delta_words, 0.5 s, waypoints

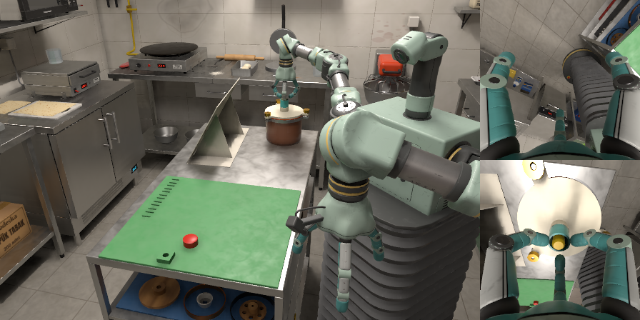R 187 577 1702, 0 100 0, 77 0 -64, 36, tips 0 -26 133, 22 13 133, -22 13 133. L 156 476 508, 0 100 -1, -77 0 63, 142, tips 0 82 146, 71 -41 147, -71 -41 147. Base. Camera 779, -1 46 89, 100 3 0

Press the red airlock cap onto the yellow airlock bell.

R left 1 up 37 near 1 tipaway 0 open 1t500500500i500500500m501500499 L right 0 tipaway 0i500500500m501500500 B500500500
